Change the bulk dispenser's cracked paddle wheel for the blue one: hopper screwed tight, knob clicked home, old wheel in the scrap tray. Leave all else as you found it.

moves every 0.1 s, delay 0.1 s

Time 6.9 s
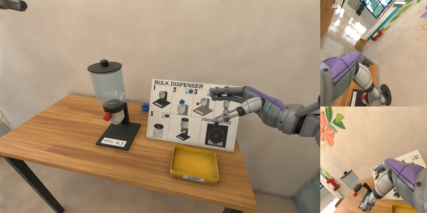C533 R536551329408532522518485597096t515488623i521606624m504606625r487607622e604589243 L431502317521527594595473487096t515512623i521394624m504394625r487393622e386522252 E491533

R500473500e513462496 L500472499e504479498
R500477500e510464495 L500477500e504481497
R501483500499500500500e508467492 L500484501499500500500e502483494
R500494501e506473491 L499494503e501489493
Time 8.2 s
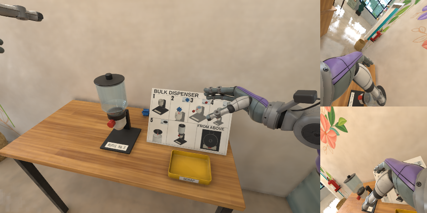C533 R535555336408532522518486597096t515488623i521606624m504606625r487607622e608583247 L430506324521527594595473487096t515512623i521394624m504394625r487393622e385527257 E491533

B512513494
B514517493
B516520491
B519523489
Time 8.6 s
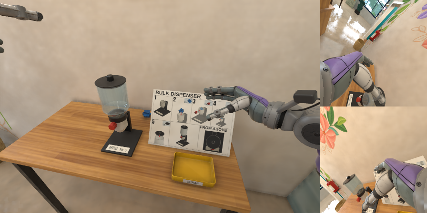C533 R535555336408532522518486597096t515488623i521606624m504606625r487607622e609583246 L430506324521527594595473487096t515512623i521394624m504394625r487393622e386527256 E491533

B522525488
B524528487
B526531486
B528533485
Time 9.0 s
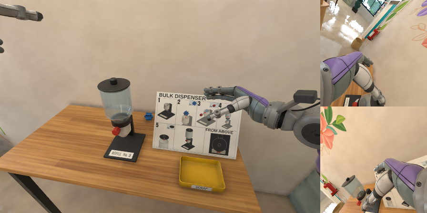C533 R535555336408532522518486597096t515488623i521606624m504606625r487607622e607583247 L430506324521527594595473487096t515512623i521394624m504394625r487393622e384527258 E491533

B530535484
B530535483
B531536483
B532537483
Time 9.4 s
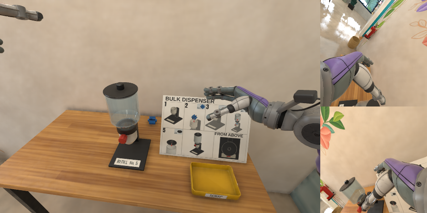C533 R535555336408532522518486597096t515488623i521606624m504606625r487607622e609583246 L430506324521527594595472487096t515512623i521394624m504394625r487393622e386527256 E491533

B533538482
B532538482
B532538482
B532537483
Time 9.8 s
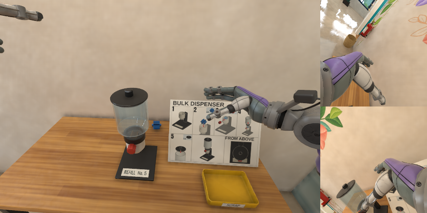C533 R535555336408532522518486597096t515488623i521606624m504606625r487607622e607583247 L430506324521527594595472487096t515512623i521394624m504394625r487393622e384527258 E491533

B531536484
B530535484
B529534484
B528533484
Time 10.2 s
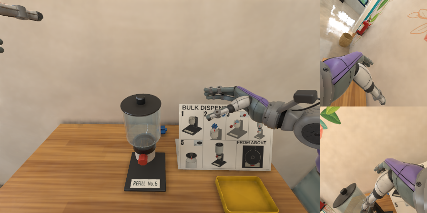C533 R535555336408532522518486597096t515488623i521606624m504606625r487607622e609583246 L430506324521527594595472487096t515512623i521394624m504394625r487393622e386527256 E491533

B526531486
B524528487
B522525488
B519523489
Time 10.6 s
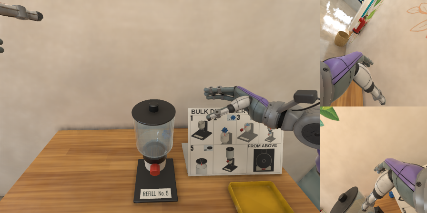C533 R535555336408532522518486597096t515488623i521606624m504606625r487607622e608583247 L430506324521527594595472487096t515512623i521394624m504394625r487393622e385527258 E491533

R500500500 B516519491
B514516493
B511513494
B508510495
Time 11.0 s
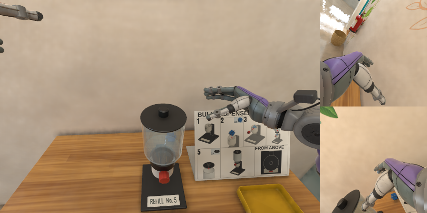C533 R535555336408532522518486597096t515488623i521606624m504606625r487607622e608583246 L430506324521527594595472487096t515512623i521394624m504394625r487393622e386527257 E491533

B505506497
hold
hold
hold
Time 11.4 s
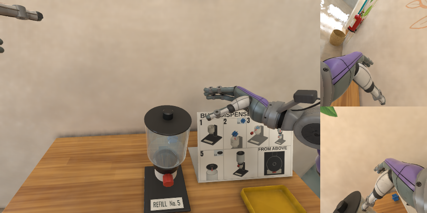C533 R535555336408532522518486597096t515488623i521606624m504606625r487607622e609583246 L430506324521527594595472487096t515512623i521394624m504394625r487393622e387527256 E491533

hold
hold
hold
hold
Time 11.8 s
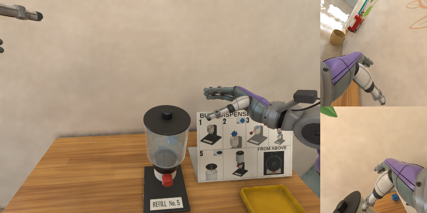C533 R535555336408532522518486597096t515488623i521606624m504606625r487607622e609583246 L430506324521527594595472487096t515512623i521394624m504394625r487393622e386527256 E491533

E499501
E490516
E475543
E460569
E454579
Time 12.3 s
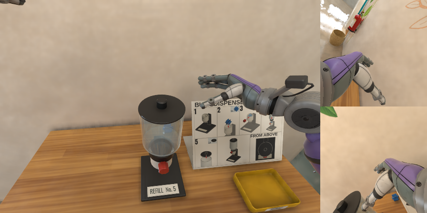C542 R525552339406532514510486599096t515488623i521606624m504606625r487607622e607579257 L422503319513527595596472495096t515512623i521394624m504394625r487393622e384524248 E486541

E461566
hold
hold
hold
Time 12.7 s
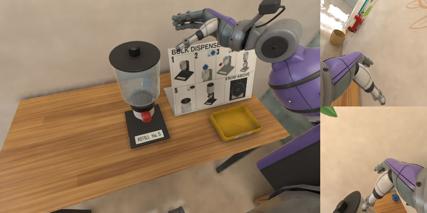C555 R510547345405532501497486599096t515488623i521606624m504606625r487607622e602574273 L410498311500527596596472508096t515512623i521394624m504394625r487393622e382519235 E478554

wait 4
Lt500501500i500499500
Lt500506498i500493497m500496498r500499499
Lt500514493i500485492m500489494r500492496
Lt502520487i500479486m500483489r500484490
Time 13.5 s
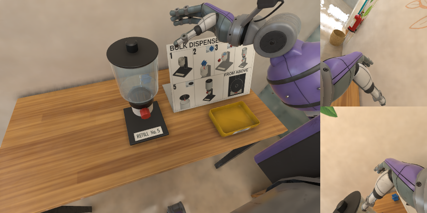C555 R510547345405532501496486599096t515488623i521606624m504606625r487607622e602574274 L410498310500527596596472508096t515518621i521390622m504390623r487391620e382519234 E478555

Lt502518486i500481485m500483488r500482488
Lt499511490
Lt499504496m500492493r500493494
Lt499502498r500494495
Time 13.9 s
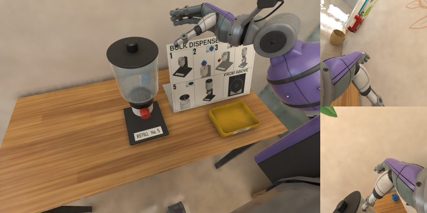C555 R510547345405532501496486599096t515488623i521606624m504606625r487607622e602574274 L410498310500527596596472508096t515536607i521371608m504373611r487373608e382519234 E478555

Li500499499
hold
Ri498500500m500488501r500494501
Ri496500500m500457488r500467498
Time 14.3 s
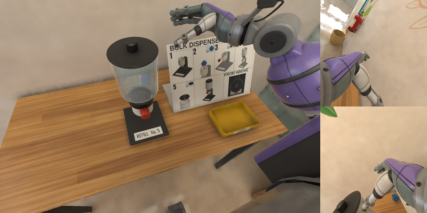C555 R510547345405532501496486599096t515488623i521606624m504604626r487606622e602574274 L410498310500527596596472508096t515537606i521370607m504370608r487369605e382519234 E478555

Ri495500500m501441464r502438474
Rm502455454r502444453
Ri498500500m502479465r504469450
Rm501495485r502492472
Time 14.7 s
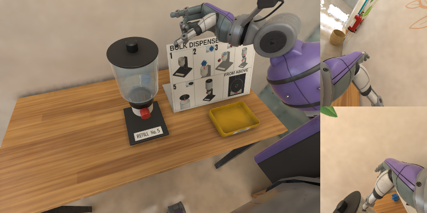C555 R510547345405532501496486599072t515488623i516604624m505546586r490542587e602574274 L410498310500527596596472508096t515537606i521370607m504370608r487369605e382519234 E478555

Rm501498493
Rm500500495r500500495
L498510500498498494500e500499498
L494530501492493482500e498497494
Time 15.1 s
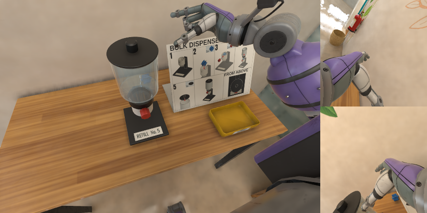C555 R510547345405532501496486599072t515488623i516605624m506543575r490540567e602574274 L409500310499528596595469510096t516537606i521370607m504370608r487369605e382519234 E478555

L491545501488489473500e498496492
L491549498487486470500e497495489
L493547494487484471500e498494490
L493546491486481471500e498491488
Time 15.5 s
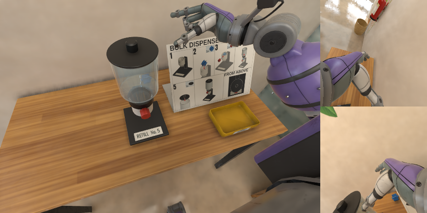C555 R510547345405532501496486599072t515488623i516605624m506544574r490540566e602574274 L406521309496546589569437535096t516537606i521370607m504370608r487369605e381517230 E478555

R499491495503495502500t500505501i500496501 L495542489486480473500e499487488
R496473486510486508500t500510501i500490501 L496539487486477474500e499494493
R497457482514482514500t500512501i500489501e494503507 L499536485486476475500e500498499
R501449486512485518500t500513500i500487500e482514510 L502531485485475477500e500499501
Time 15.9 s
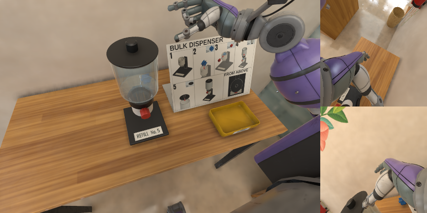C555 R508539340404525491485476596061t515495624i516598625m506544574r490540566e602573274 L404537304491563577530428562096t516537606i521370607m504370608r487369605e381514227 E478555

R507450493508489521500t500513500i500487500e475520513 L503528486484474479500e501502505
R512449500503494525500t500513500i500488500 L505525487484473480500
R517453510497498527500t500510500i500490500m500500499r500500499 L507523487483473481500
R521457518492500527500t500502500i500499500m501500500r500501500 L509518489483473482500
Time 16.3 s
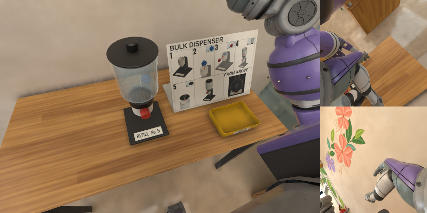C555 R513513339403488480485462591036t515512624i516581625m506544574r490540566e591581281 L406551296487584552473446580096t516537606i521370607m504370608r487369605e381516229 E478555

R523465525486502526500t500504500i500495500m501500500 L511516492483473484500
R526472533479503526500t501514498i501485498m500500498r500500498 L513514495481472485500
R525482535477502524500t500501500i500498500m499500500r500499500 L513510497482474486500
R519494531479502519500i499505500e532469497 L511506500486479490500
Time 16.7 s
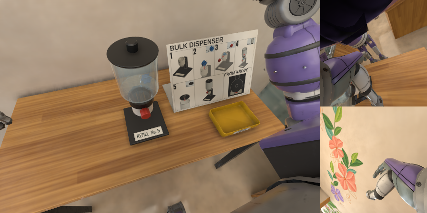C555 R524499352414450491498485599021t516521624i516571624m506544573r490540565e592578284 L412557292493597523433478571096t516537606i521370607m504370608r487369605e382519234 E478555

R515500527479501515500r500500501 L510505502487481491500
R513503526479500514500e549429494 L511504503487482492500
R513512533474501515500e539421498 L514504506484479491500
R514522539468501516500 L517504510480475489500
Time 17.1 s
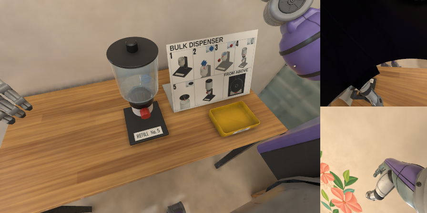C555 R531500366428432511498518598033t515514624i515580625m506544574r490540566e609552283 L417559293502600501413502549096t516537606i521370607m504370608r487369605e383521238 E478555

R513531540464502515500 L518504513478474489500
R510531532467501512500 L517502514480477491500
R506521518479501507500 L511501509487485494500
hold
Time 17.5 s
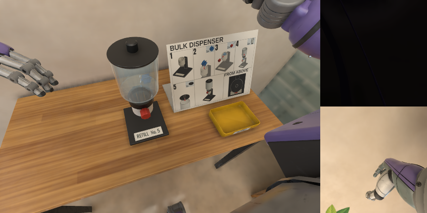C555 R536512381441432543493558581033t515514624i515580625m506544574r490540566e612537284 L425560297520595476404523515096t516537606i521370607m504370608r487369605e386525244 E478555

hold
hold
R500500500
hold
R500509505493500503500 L504500505495496498500
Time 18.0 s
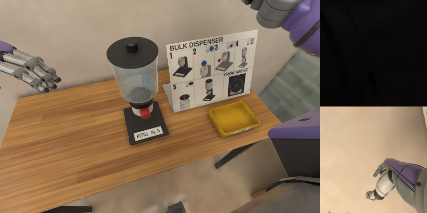C555 R535512381441432544493559581033t515514624i515580625m506544574r490540566e612536284 L425560297520595476404524515096t516537606i521370607m504370608r487369605e386525244 E478555

R500525512481499506500 L511501513486487494500
R499537516473499509500 L516502519480481492500e508506516
R497543513469499510500 L519502524477479491500
R496547507466499511500 L520502526476479490500
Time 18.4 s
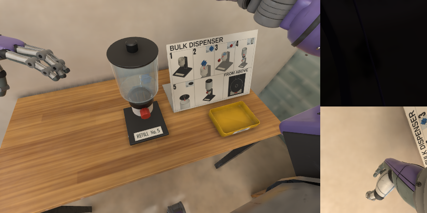C555 R536521386446440559487575565033t515514624i515580625m506544574r490540566e612536285 L429560301531588464405531494096t516537606i521370607m504370608r487369605e388527248 E478555

R495548501465499511500 L520504529475480490500
R493550497463498511500 L521506532473480490500
R491551490462499510500 L522508535471480489500
R489548483463499509500 L522510536471481488500
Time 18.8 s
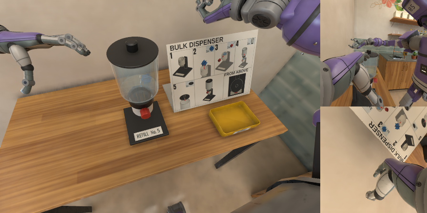C555 R533546387453474584470595512033t515514624i515580625m506544574r490540566e610535288 L441560316560559446421533448096t516537606i521370607m504370608r487369605e397535260 E478555

R489546478462500508500 L523512537471482487500
R490544475462500508500 L523515537470482487500
R492540469462501507500 L524518537469483487500
R493536463461501504500 L524519535470485486500
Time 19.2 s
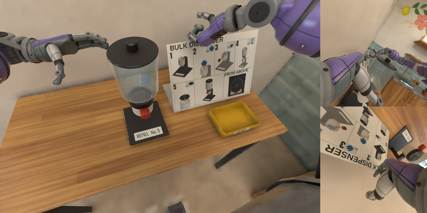C555 R529568377453518587459582461033t515514624i515580625m506544574r490540566e608537291 L451564332583520448445514418096t516537606i521370607m504370608r487369605e407545268 E478555

R494531461462502503500 L519513520481490491500
R495529458461502502500e494503507 L514506505
R498522454461502499500 L508500497
R501515453461502497500 L505500496
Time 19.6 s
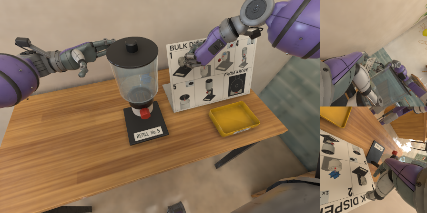C555 R527583359454560565455547424033t515514624i515580625m506544574r490540566e606539293 L459568339589500455455500411096t516537606i521370607m504370608r487369605e409549269 E478555

R503513451460502496500 L503501498500500500500
R503512453462502495500
R502508470476501496500 L501500500
R501503489490500498500
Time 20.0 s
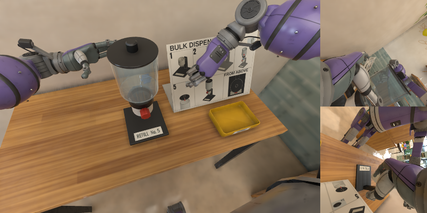C555 R528589337459588525455504411033t515514624i515580625m506544574r490540566e604541295 L460568338589500455455500411096t516537606i521370607m504370608r487369605e409550268 E478555

hold
hold
hold
hold
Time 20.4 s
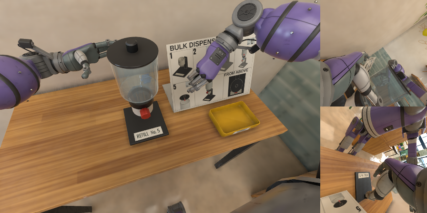C555 R528589336460589520455500411033t515514624i515580625m506544574r490540566e603542295 L460568338589500455455500411096t516537606i521370607m504370608r487369605e409549268 E478555

L501500499
Le500506498
L501500500e502511498
L500500500e503513498
L499500500e502511498
